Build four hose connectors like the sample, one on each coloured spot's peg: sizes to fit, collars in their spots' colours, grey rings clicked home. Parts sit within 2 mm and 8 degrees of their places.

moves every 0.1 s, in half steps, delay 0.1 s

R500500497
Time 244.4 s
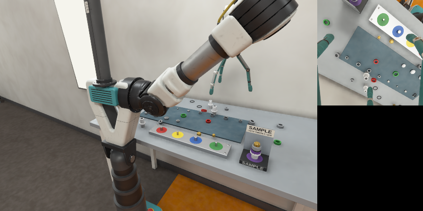C525 R570573440497600504413495549175t500404700i583548700m417548700e555498356

R500502497
hold
Re504492501
hold
Re507482501
Re507478501
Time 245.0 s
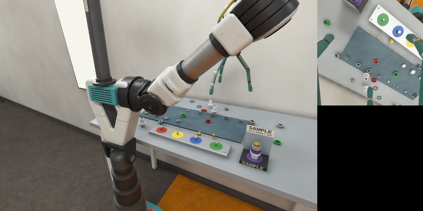C525 R570573440497600503413495549175t500404700i583548700m417548700e555498355

Re510472501
Re511470502
Re511468502
Re513464504
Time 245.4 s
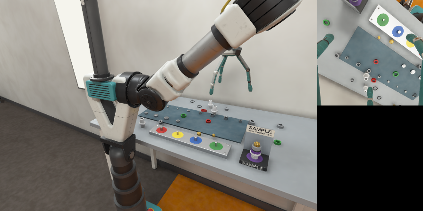C525 R570573440497600503413495549175t500404700i583548700m417548700e556494356

R500502497e514462502
Re516460504
Re516458504
Re517458505
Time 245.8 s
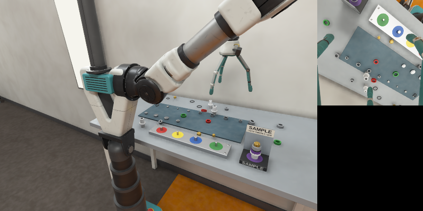C525 R570573440497600503413495549175t500404700i583548700m417548700e558488356

Re516458506
Re516460506
Re516460506
Re517460508
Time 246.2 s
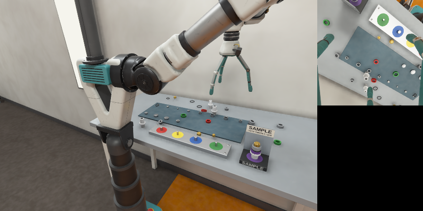C525 R570573440497600503413495549175t500404700i583548700m417548700e561481357

Re517458508
Re517458511
Re517460511
Re517460511
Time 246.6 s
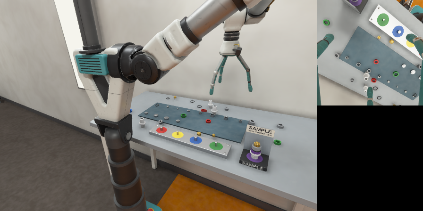C525 R570573440497600503413495549175t500404700i583548700m417548700e563474358

Re517460511
Re518460513
Re518462513
Re516466512
